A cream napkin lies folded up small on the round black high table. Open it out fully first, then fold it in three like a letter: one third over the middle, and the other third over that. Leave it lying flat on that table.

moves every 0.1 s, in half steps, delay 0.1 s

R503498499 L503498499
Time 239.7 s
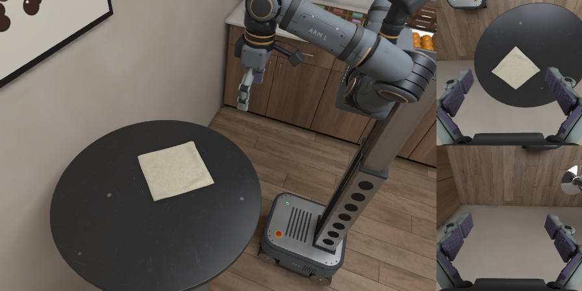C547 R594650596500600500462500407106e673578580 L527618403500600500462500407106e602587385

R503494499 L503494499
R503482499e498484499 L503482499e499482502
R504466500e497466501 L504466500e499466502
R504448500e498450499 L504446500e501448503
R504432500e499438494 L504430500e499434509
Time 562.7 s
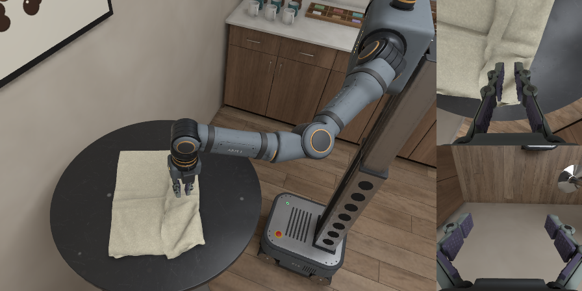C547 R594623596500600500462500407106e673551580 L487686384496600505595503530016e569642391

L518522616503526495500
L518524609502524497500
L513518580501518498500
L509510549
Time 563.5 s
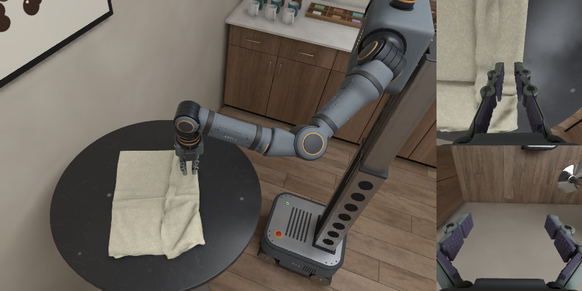C547 R594623596500600500462500407106e673551580 L489691403499600507599500516016e570649396

hold
hold
L503498502
L501498503
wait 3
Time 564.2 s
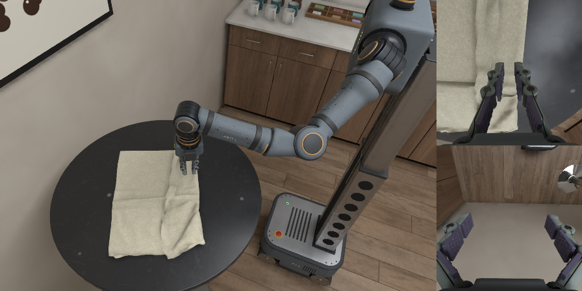C547 R594623596500600500462500407106e673551580 L489691403499600507599500516016e569650396

hold
L499508490497512505500
L494520480495522508500
L491532473495526508500
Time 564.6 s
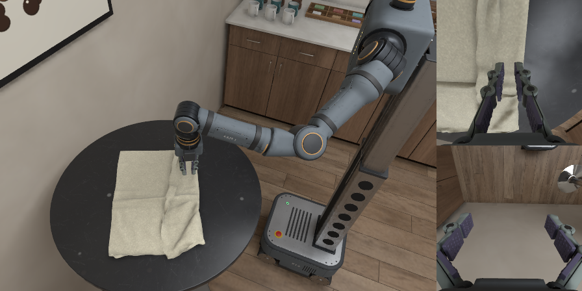C547 R594623596500600500462500407106e673551580 L488691403499600506599501513016e569650396

L493538474493524507500
L496540483495516504500
L499538490498510503500
L502534497
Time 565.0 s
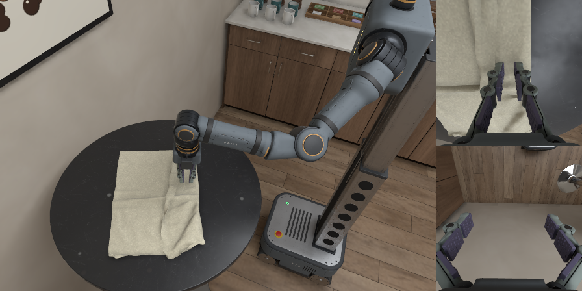C547 R594623596500600500462500407106e673551580 L487698399496600504600504501016e570651397

L501530498499502502507
L500522500
L494512501498500499516
L492504502
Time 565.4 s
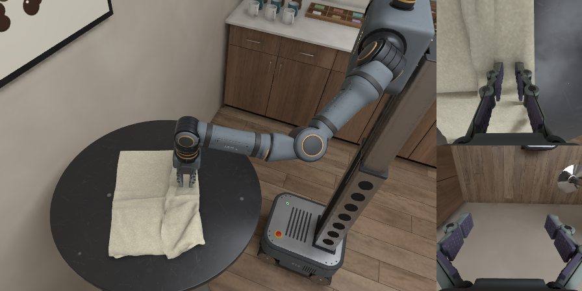C547 R594623596500600500462500407106e673551580 L486702399495600503600505500028e570652398

L490502501499500497513
L487502501
L487502501501500498513
L487502501
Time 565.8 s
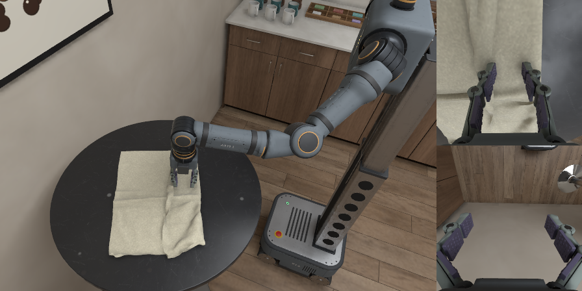C547 R594623596500600500462500407106e673551580 L484702399497600503600503500047e567651401

L488504500501500498512
L487504499
L487504499499500497512
L486504500
